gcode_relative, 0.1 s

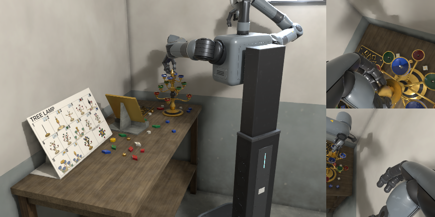R 423 -291 642, 0 1 -100, 99 16 1, 58, tips 17 10 123, 27 84 124, 6 84 124, -13 40 66. L 693 32 321, -43 -4 -90, -86 -28 42, 22, tips 18 -28 123, 25 -66 124, 6 -66 124, -13 -41 57. Base. Camera -1133 1181 810, 81 -48 -34, -51 -86 -2

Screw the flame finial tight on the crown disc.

T1 G91 G1 X0.0 Y0.0 Z0.0 A0.0 B0.0 C0.0 S57.3
T2 G91 G1 X-0.1 Y-0.7 Z-0.2 A0.5 B0.0 C-12.6 S7.2
